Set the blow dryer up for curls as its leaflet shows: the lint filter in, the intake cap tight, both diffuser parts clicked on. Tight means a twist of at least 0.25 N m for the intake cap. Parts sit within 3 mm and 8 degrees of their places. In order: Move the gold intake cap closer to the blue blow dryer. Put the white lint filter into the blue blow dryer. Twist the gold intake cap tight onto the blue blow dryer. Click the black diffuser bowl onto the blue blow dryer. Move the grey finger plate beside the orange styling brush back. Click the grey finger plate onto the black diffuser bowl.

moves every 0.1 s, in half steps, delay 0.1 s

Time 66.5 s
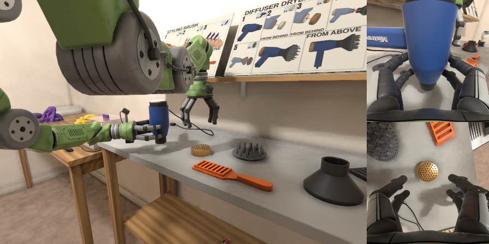C513 R514541432500600501408500462083t518450647i518550647m482550647r482450647e492497360 L475549443600500510510499400069t519543646i518458646m482467646r482535646e396525364

R498526498500462500500
R499524496502462500500
R501522496502462500500
R499522496500462500500
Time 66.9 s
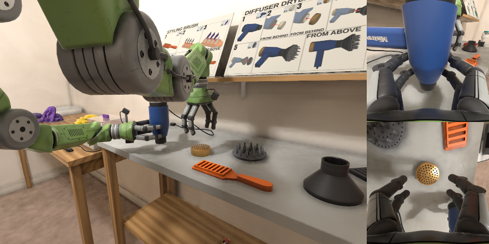C513 R514547432500600501422501438083t519450647i518550647m482550647r482450647e491501360 L475549443600500510510499400069t519543646i518458646m482467646r482535646e396525364

R500522498500462500500
R500522498502462500500
R498524498502462500500
R498524498500462500500
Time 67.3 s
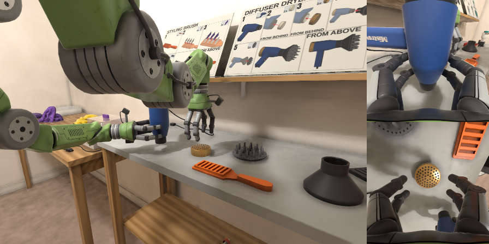C513 R514553432500600501446501416083t518450647i518550647m482550647r482450647e491505360 L475549443600500510510499400069t519543646i518458646m482467646r482535646e396525364

R500522498500464500500
R499520496500466500500
R500516498502470500500
R500510500502476500500
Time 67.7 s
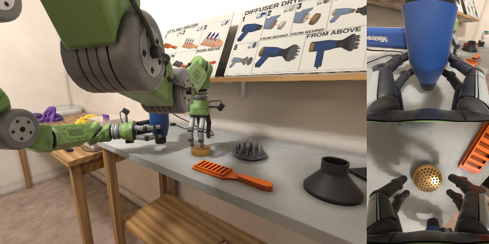C513 R514558432499600500470500405083t518450647i518550647m482550647r482450647e491507360 L475549443600500510510499400069t519543646i518458646m482467646r482535646e396525364

R500508498500484500500
R498504498500492500500
hold
hold
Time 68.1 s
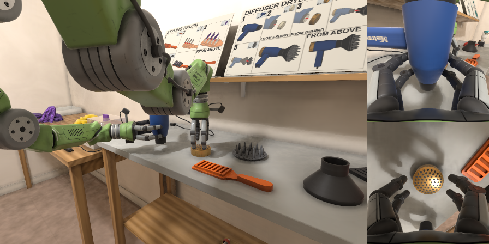C513 R514560432499600501482500402083t519450647i518550647m482550647r482450647e491508360 L475549443600500510510499400069t519543646i518458646m482467646r482535646e396525364

R499498496
Rt500503500i500498500m500497500r500502500
R501504496t500504500i500496500m500496500r500504500
R501508494t500503500
R499514494t500503500i500495500m500495500r500505500
